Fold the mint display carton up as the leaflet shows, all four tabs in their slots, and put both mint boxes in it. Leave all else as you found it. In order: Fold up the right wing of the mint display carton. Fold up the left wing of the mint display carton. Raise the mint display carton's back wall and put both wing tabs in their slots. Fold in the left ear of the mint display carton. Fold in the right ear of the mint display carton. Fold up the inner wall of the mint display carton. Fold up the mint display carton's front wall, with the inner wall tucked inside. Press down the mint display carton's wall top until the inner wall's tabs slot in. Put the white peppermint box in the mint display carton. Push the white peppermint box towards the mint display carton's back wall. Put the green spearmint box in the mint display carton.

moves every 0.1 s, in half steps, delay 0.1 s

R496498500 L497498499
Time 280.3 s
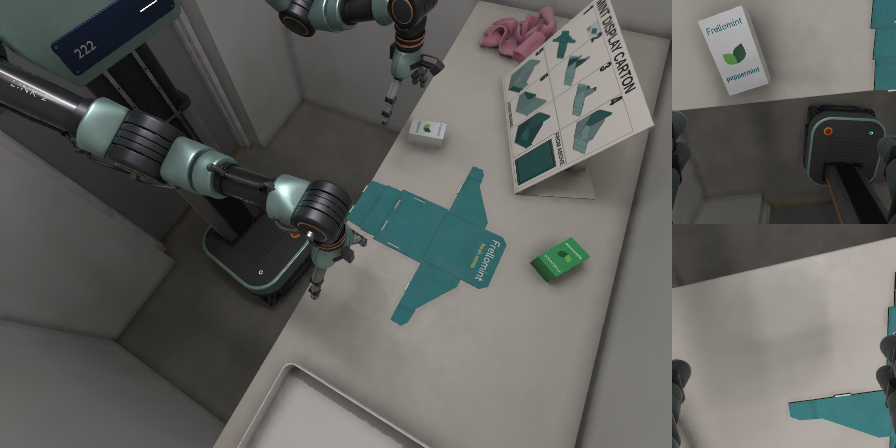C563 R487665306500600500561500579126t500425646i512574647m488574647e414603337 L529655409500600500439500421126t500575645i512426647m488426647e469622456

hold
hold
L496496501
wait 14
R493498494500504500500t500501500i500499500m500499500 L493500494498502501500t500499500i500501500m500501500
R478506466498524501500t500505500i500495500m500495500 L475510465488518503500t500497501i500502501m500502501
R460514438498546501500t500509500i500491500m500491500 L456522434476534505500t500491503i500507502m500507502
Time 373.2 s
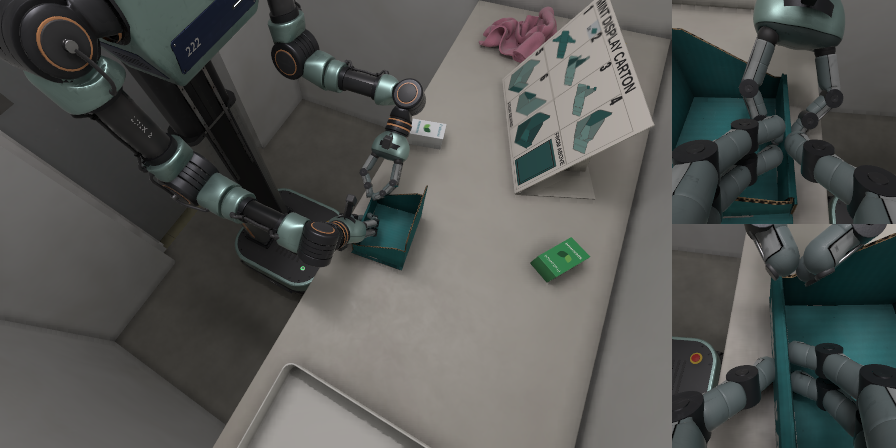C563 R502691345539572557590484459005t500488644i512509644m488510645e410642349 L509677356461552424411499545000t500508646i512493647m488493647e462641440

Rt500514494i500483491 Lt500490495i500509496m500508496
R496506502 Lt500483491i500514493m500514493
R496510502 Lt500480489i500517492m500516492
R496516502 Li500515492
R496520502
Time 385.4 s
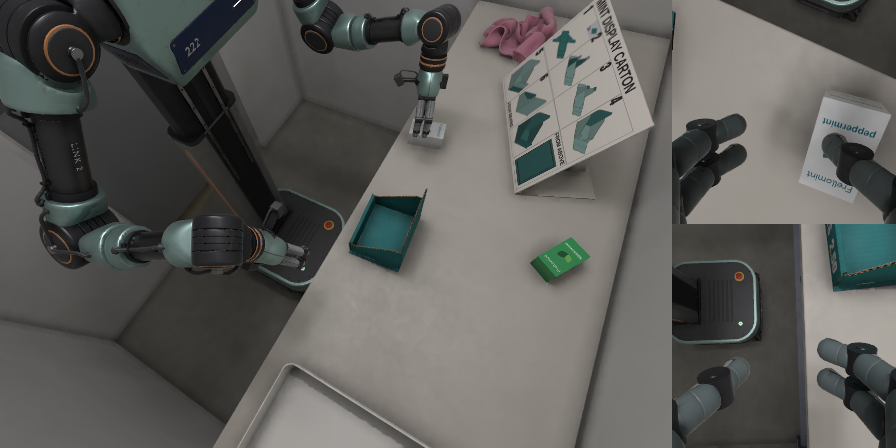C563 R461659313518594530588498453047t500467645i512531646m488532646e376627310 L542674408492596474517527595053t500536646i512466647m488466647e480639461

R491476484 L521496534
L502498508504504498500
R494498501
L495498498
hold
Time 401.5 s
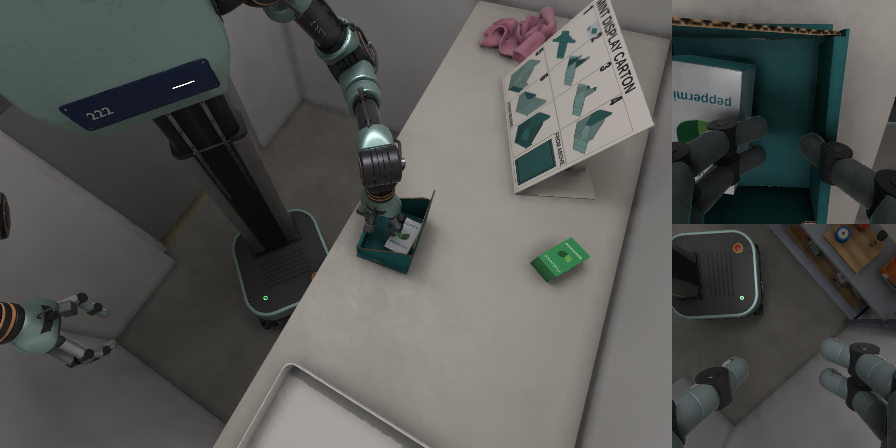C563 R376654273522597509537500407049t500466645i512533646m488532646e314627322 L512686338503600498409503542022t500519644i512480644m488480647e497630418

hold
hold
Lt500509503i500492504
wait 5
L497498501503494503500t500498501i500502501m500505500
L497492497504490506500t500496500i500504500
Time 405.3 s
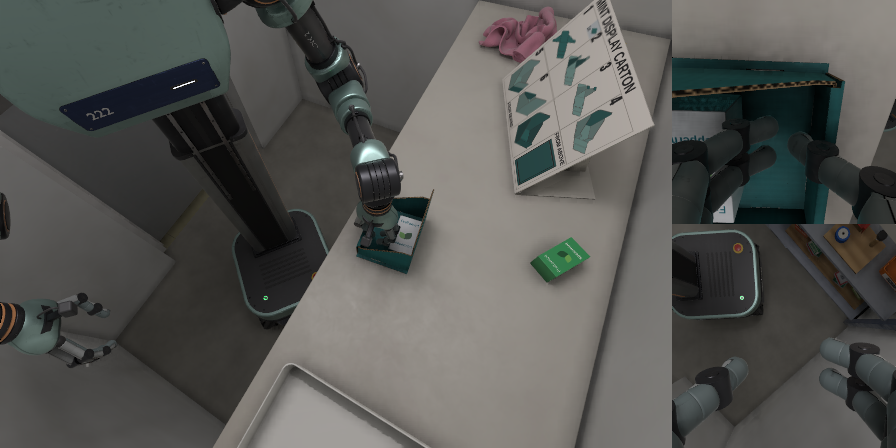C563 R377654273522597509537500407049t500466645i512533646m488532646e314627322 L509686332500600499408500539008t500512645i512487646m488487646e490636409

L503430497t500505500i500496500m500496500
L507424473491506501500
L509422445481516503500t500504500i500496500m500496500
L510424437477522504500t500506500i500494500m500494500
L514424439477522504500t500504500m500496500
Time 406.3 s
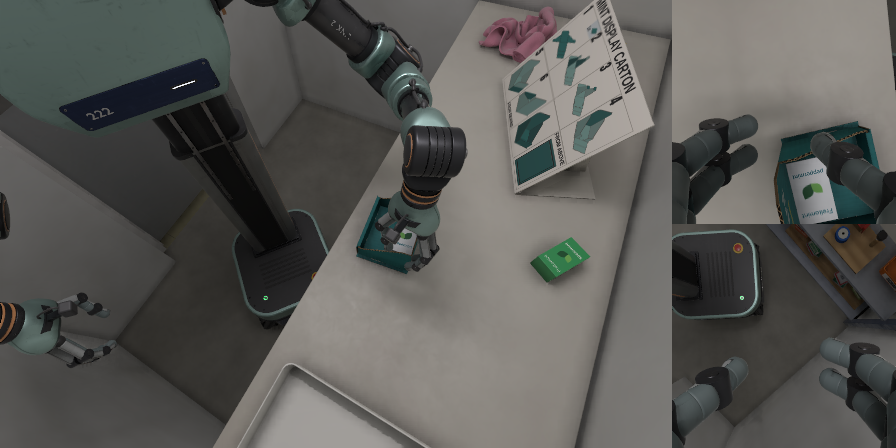C563 R377654273522597509537500407049t500466645i512533646m488532646e314627322 L524654304482594471422504563042t500530645i512471647m488471647e522621396

L596528476486488514500t500503500i500496500m500497500
L598532487487480510500t500510500i500490500m500490500
L598534496490476509500t500503500i500496500m500496500
L595534504491474505500t500511500i500489500m500489500
L594534507493472501500t500503500i500496500m500496500
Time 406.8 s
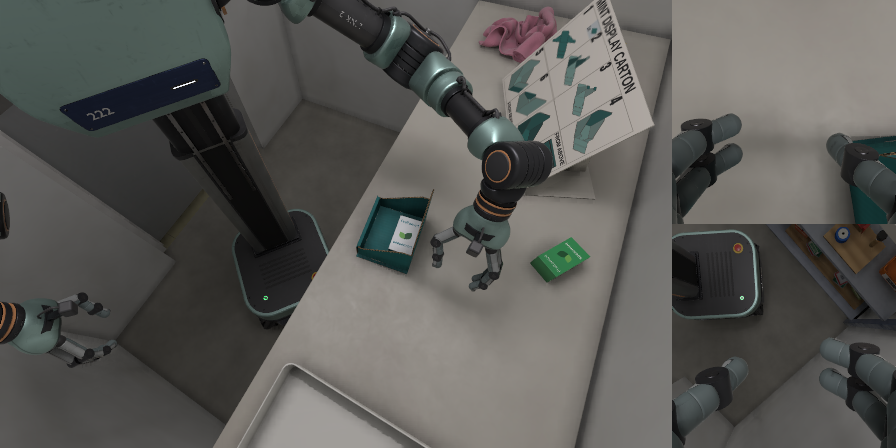C563 R377654273522597509537500407049t500466645i512533646m488532646e314627322 L548661299478589459413501550059t500539645i512463647m488463647e528615396

L592530513494468500500t500510500i500490500m500490500
L595528516494466500500t500504500i500496500m500496500
L592526522496464500500t500510500i500490500m500490500
L595524527496462499500t500504500i500496500m500496500
L595520532497460497500t500510500i500490500m500490500
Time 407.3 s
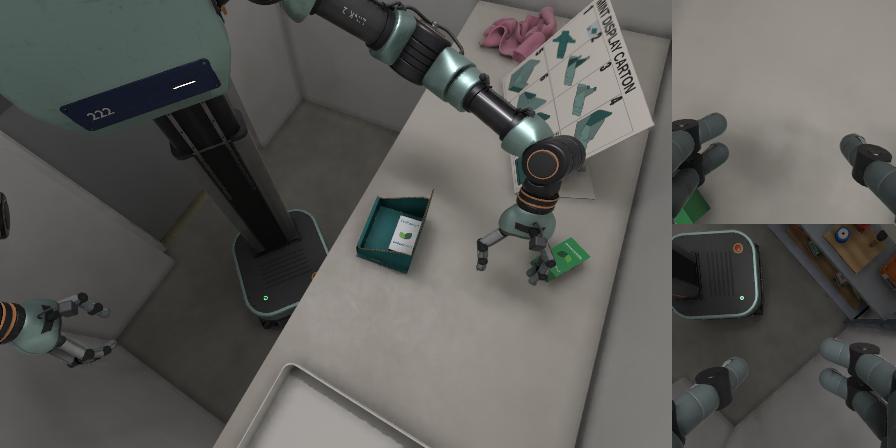C563 R377654273522597509537500407049t500466645i512533646m488532646e314627322 L575670303491586450402502521082t500550646i512451647m488451647e530612395

L593518531498456499500t500503500i500497500m500497500
L594516533498450499500t500511500i500490500m500490500
L591514536498448499500t500502500i500498500m500498500
L593508537496442500500t500511500i500491500m500490500
L584504532493442501500i500491499m500491499
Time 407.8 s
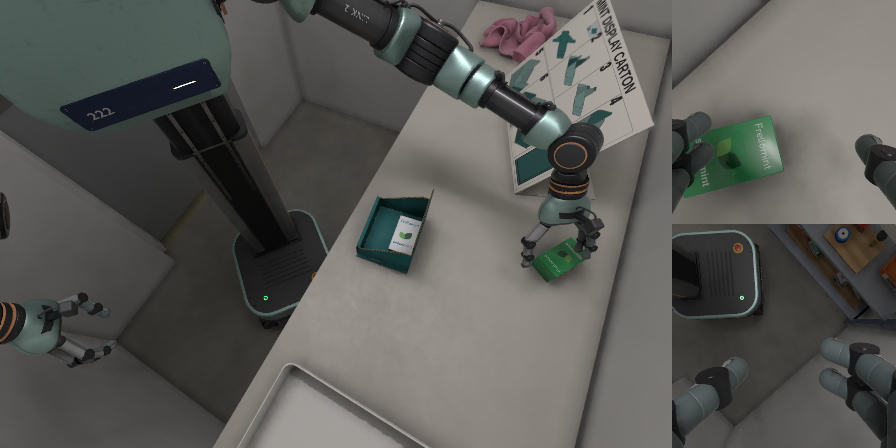C563 R377654273522597509537500407049t500466645i512533646m488532646e314627322 L603674312514585449403501476099t500559646i512443647m488443647e533610391

L550502520496464500500
L514498508500486500500
L497496501
hold
L497502501
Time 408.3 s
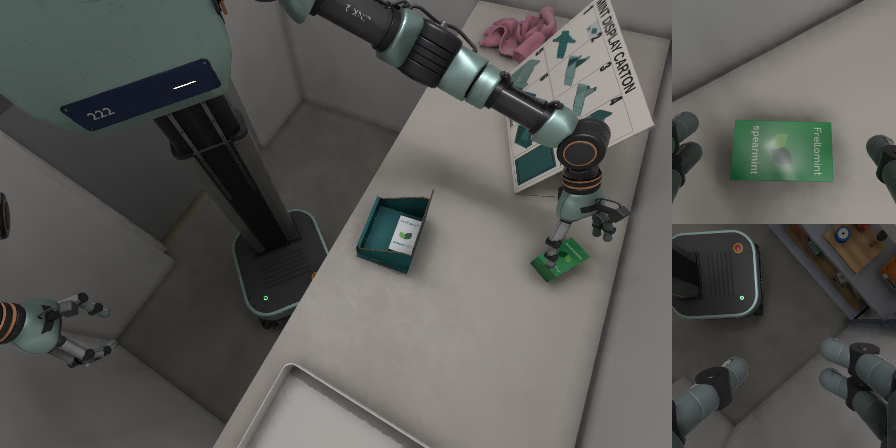C563 R377654273522597509537500407049t500466645i512533646m488532646e314627322 L612675316524584451411499455116t500567646i512434646m488434646e534608388

L499522502500498500500
L499542504500496500500t500499499i500501500m500501500
L499548502
L498544499t500499500i500502500
L498534499t500496501i500504501m500504501
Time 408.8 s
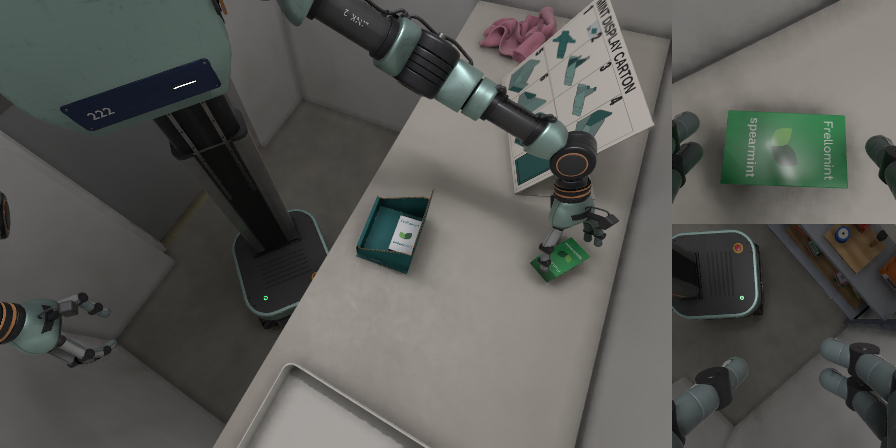C563 R377654273522597509537500407049t500466645i512533646m488532646e314627322 L613685316525584451412499453114t500566645i512435646m488435646e532611381

L498524499t500498500i500502500m500502500
L498512499t500497501i500503501m500503501
L497504501t500500499i500500499m500500499
Li500499500m500499500
Lt500501500i500499500m500499500
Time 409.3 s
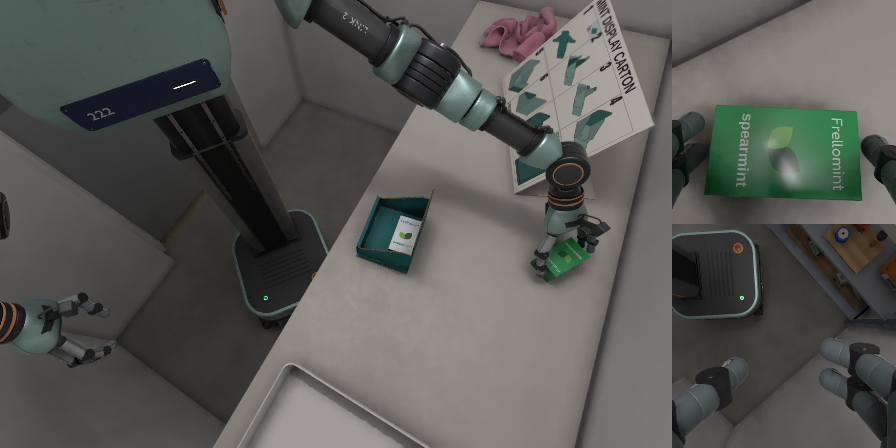C563 R377654273522597509537500407049t500466645i512533646m488532646e314627322 L613689315525584452412499453110t500564645i512437646m488437647e531610377

hold
Lt500492500i500510500m500509500
Lt500487500i500512500m500512500
Li500512500m500511500
Lt500493500i500505500m500505500
Lt500504500i500502500m500501500
Lt500499501i500506500m500505500
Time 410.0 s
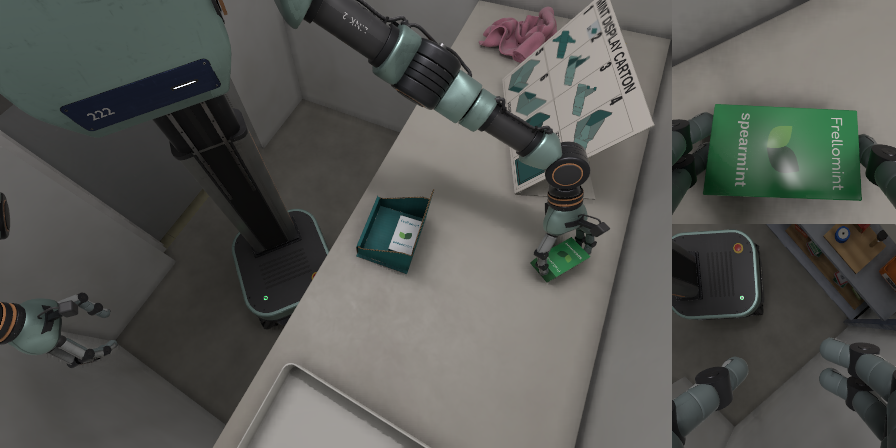C563 R377654273522597509537500407049t500466645i512533646m488532646e314627322 L612689315525584452412499453094t500557646i512447646m488446647e531610377

Lt500492502i500510501m500509501
Lt500488502m500509501
Lt500485500i500513500m500512500
Lt500485500
L499498502
hold
Lt500486500
L497492501
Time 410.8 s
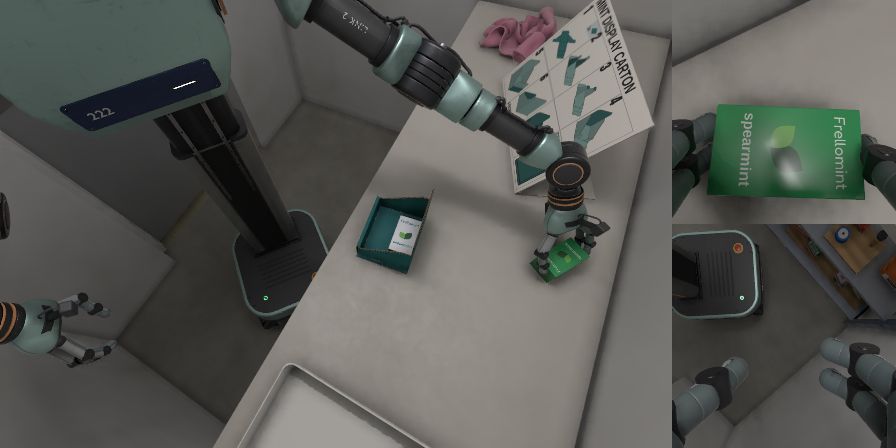C563 R377654273522597509537500407049t500466645i512533646m488532646e314627322 L613689315525584452412499453090t500556646i512449647m488449647e532610376

L497482501
L497464501
L497448503
L494452504
L495472502498500499500
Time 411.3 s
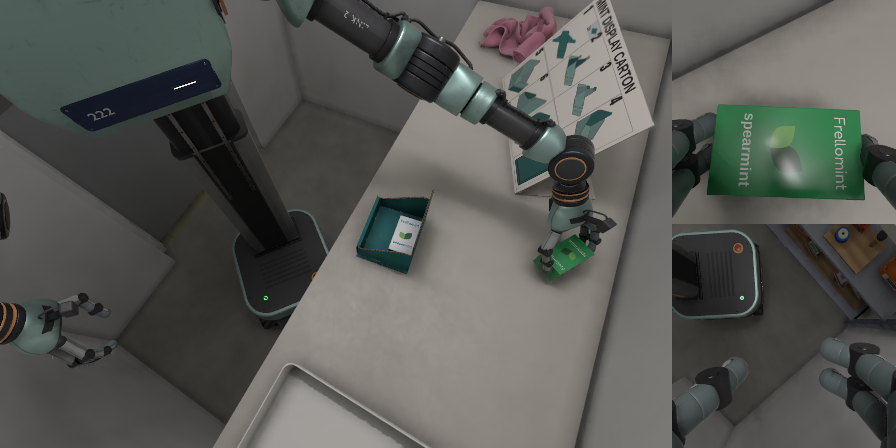C563 R377654273522597509537500407049t500466645i512533646m488532646e314627322 L612683315525584452412500453090t500556646i512449647m488449647e532611383

hold
hold
hold
L473478491515488510500
L451462483530476521500
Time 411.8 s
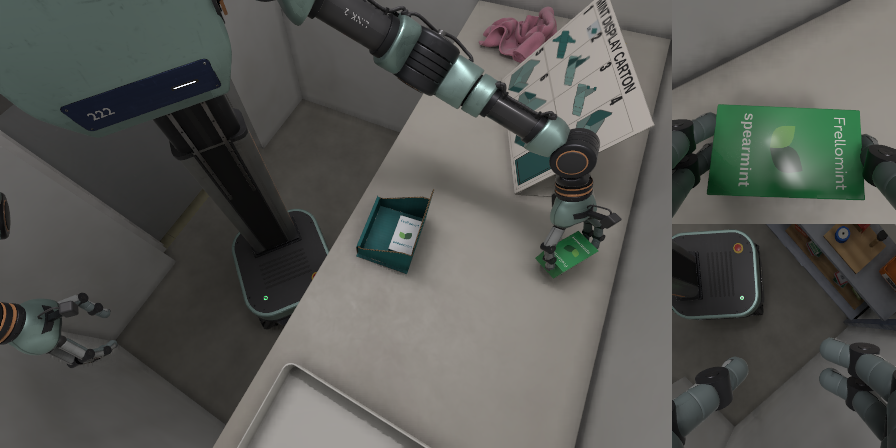C563 R377654273522597509537500407049t500466645i512533646m488532646e314627322 L611680315525585453412499452090t500556646i512449647m488449647e532610385

L440450467526476517500
L432446449513484512500
L424446442503490508500
L420448440498496506500
L412454445496500505500
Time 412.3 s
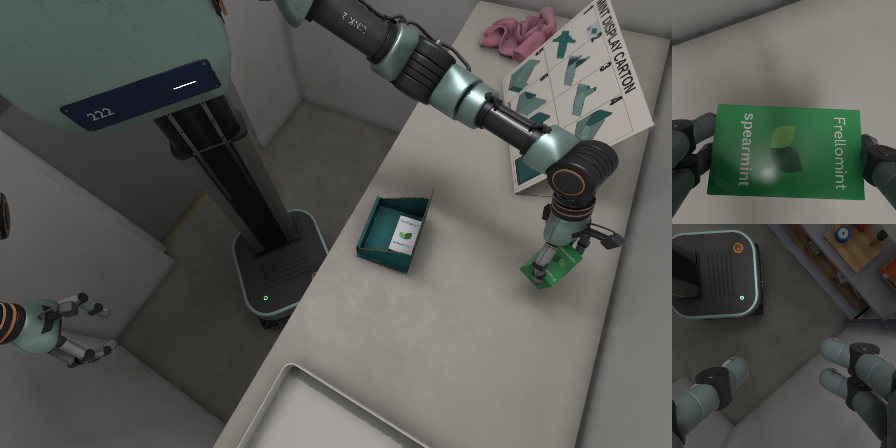C563 R377654273522597509537500407049t500466645i512533646m488532646e314627322 L596669305520593470421497439090t500556646i512449647m488449647e530613382

L407456452494504504500
L402460459493506506500
L400462464493506506500
L397468472491506507500
L396472480491506507500
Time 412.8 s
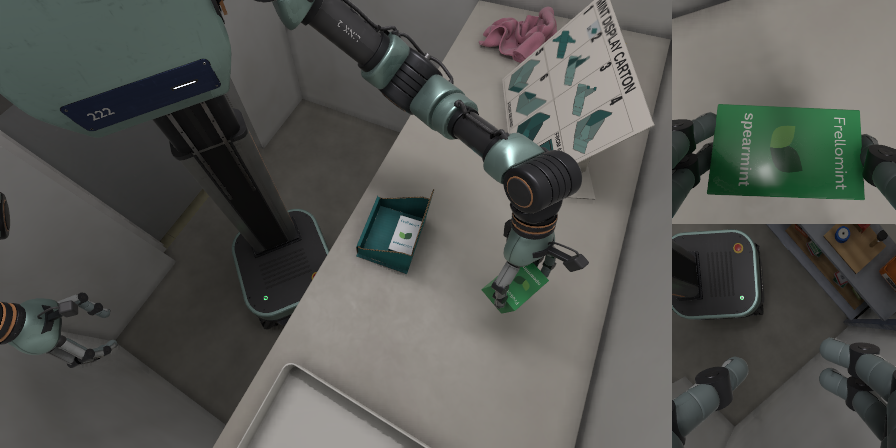C563 R377654273522597509537500407049t500466645i512533646m488532646e314627322 L570658292516592465420491441090t500556646i512449647m488449647e525619382

L391474487491508505500
L395476493491508505500
L394478501491506507500
L392478506491504507500
L395482516491502507500
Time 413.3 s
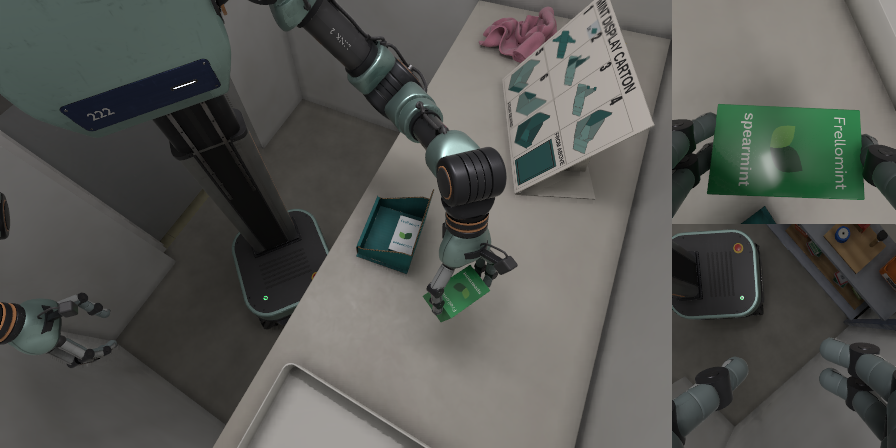C563 R377654273522597509537500407049t500466645i512533646m488532646e314627322 L541652288509589456417482447090t500556646i512449647m488449647e517626386

L398488524491500507500
L398494539491492507500
L399500554491484507500
L412516570492474503500
L437532582496462499500
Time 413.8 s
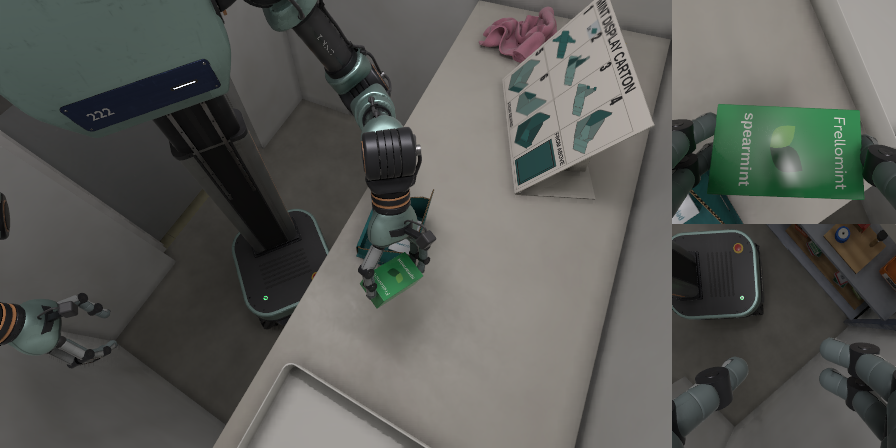C563 R377654273522597509537500407049t500466645i512533646m488532646e314627322 L513650296507586449422473444090t500556646i512449647m488449647e501635397

L468542591503456493500
L493544592510458487500
L510546592515460484500
L522548591517464483500
L526542581516472483500
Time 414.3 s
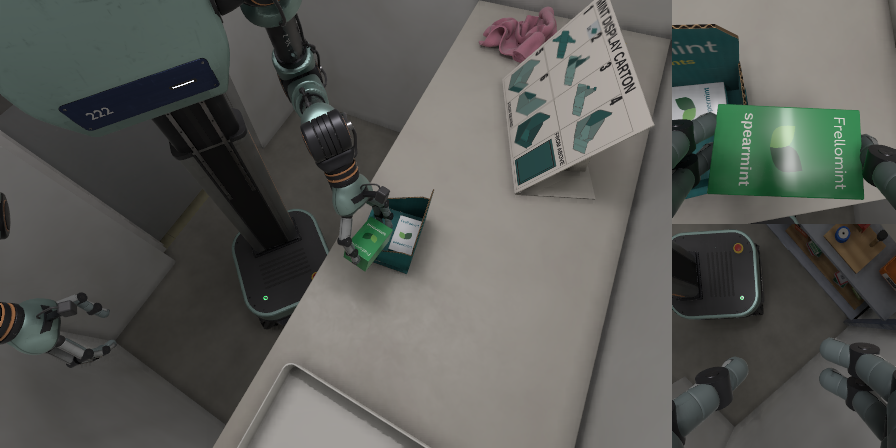C563 R376654273522597509537500407049t500466645i512533646m488532646e314627322 L506661320532586459446481418090t500556646i512449647m488449647e465637415

L522532569515482484500
L519526555512486486500
L517524543511488489500
L510514528507492494500
hold
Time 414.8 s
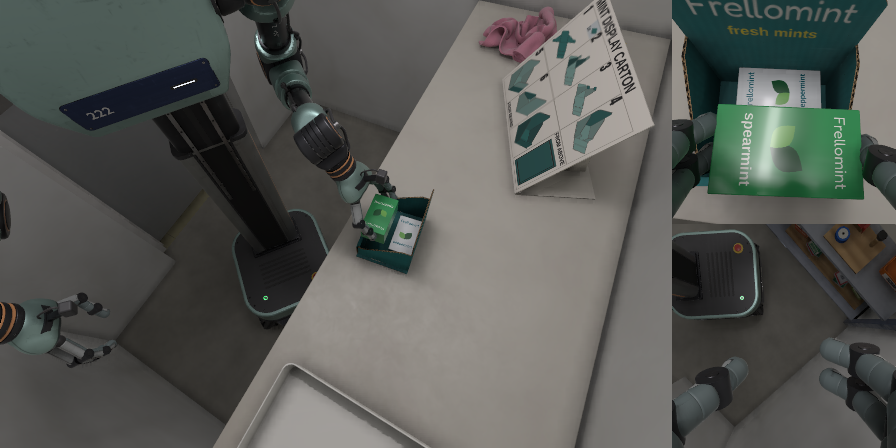C563 R376654273522597509537500407049t500466645i512533646m488532646e314627322 L512670339550584478462499408090t500556646i512449647m488449647e456632425

L501500503
hold
hold
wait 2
L501500503
hold
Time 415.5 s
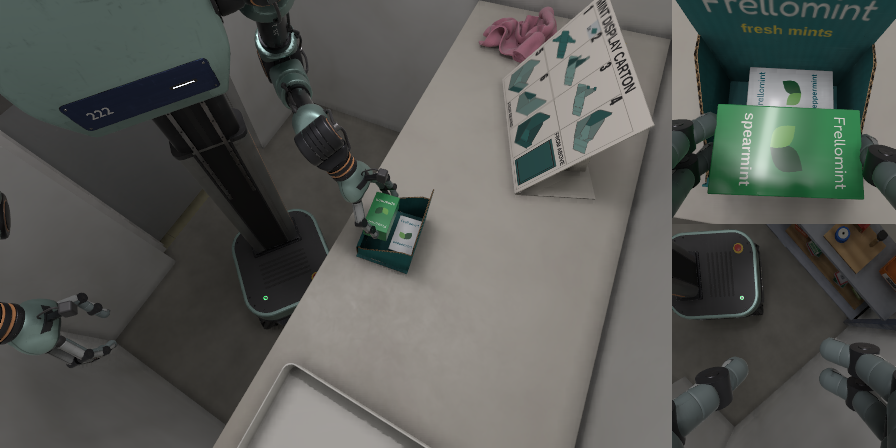C563 R377654273522597509537500407049t500466645i512533646m488532646e314627322 L512671339551584479462500407090t500556646i512449647m488449647e456632425

hold
L503508503
L507520503
L506522502
L502520501
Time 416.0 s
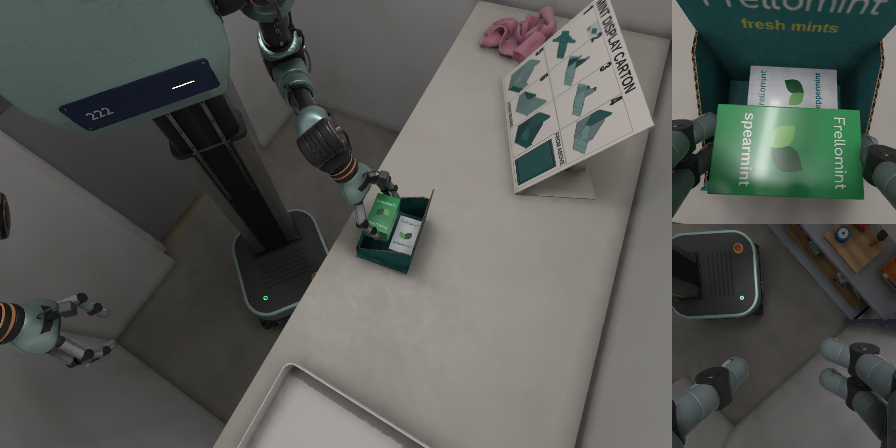C563 R376654273522597509537500407049t500466645i512533646m488532646e314627322 L513673339551584479462500407090t500556646i512449647m488449647e458632426

L499520502
L500520500
L500524500
L499528502
L499528504
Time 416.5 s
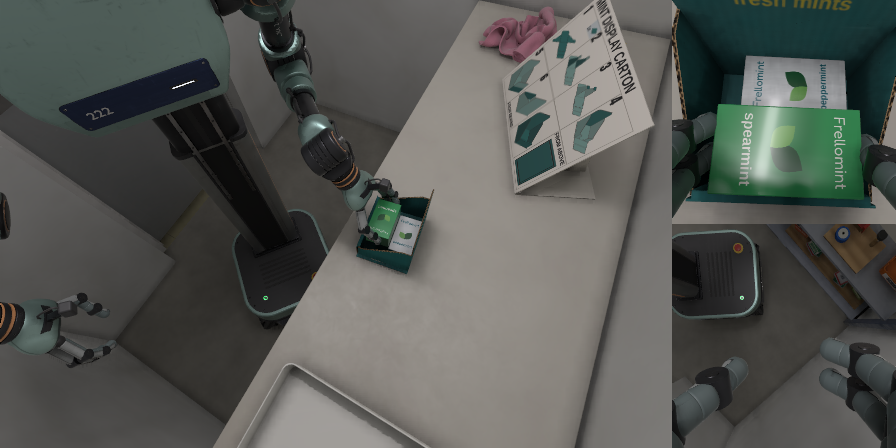C563 R376654273522597509537500407049t500466645i512533646m488532646e314627322 L514680339551584479462500407090t500556646i512449647m488449647e458632426

L499526504
L499522502
L502518501
L502512501
L499506502
